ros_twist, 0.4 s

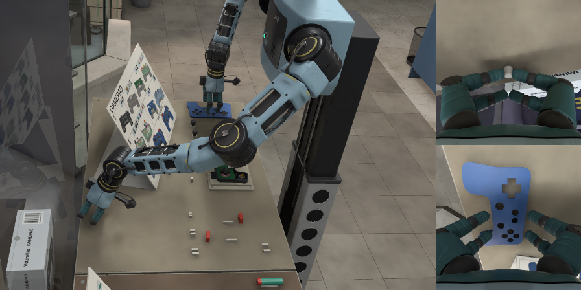R 198 -325 29, 1 0 -100, -1 100 0, 54, tips 19 -35 118, 19 35 118, -19 35 118, -19 -35 118. L 599 217 8, 35 -13 -93, 34 94 0, 8, tips 19 12 109, 19 -12 109, -19 -8 107, -19 9 106. Base. Camera 520 1326 1069, -18 -79 -58, -98 13 12

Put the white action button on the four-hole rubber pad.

right_twist: {linear: {x: 0.000, y: 0.000, z: 0.000}, angular: {x: 0.00, y: 0.00, z: 0.00}}
right_gripper: {position: 0.054}
right_thumb: {thumb_x: 0.000, thumb_y: 0.000, thumb_z: 0.000}
right_index: {index_x: 0.000, index_y: 0.000, index_z: 0.000}
right_middle: {middle_x: 0.000, middle_y: 0.000, middle_z: 0.000}
right_ring: {ring_x: 0.000, ring_y: 0.000, ring_z: 0.000}
left_twist: {linear: {x: -0.117, y: -0.026, z: 0.079}, angular: {x: 0.01, y: -0.01, z: -0.28}}
left_gripper: {position: 0.000}
left_thumb: {thumb_x: 0.000, thumb_y: 0.000, thumb_z: 0.000}
left_index: {index_x: 0.000, index_y: 0.000, index_z: 0.000}
left_middle: {middle_x: 0.000, middle_y: 0.000, middle_z: 0.000}
left_ring: {ring_x: 0.000, ring_y: 0.000, ring_z: 0.000}
cmd_vel: {linear: {x: 0.000, y: 0.000}, angular: {z: 0.000}}
